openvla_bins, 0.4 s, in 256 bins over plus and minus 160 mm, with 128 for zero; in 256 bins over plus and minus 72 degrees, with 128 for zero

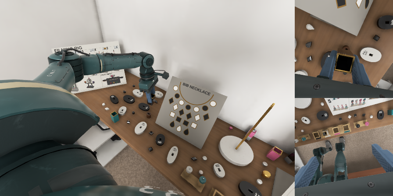R 410 151 150, 0 74 67, 74 45 -50, 110. L 22 1 730, 15 78 60, -45 60 -66, 30. Base. Head 42 42. Camera 626, 0 -74 -67

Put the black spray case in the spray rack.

128 128 128 128 128 128 255 137 169 86 125 131 124 3 128 128 128 128 128
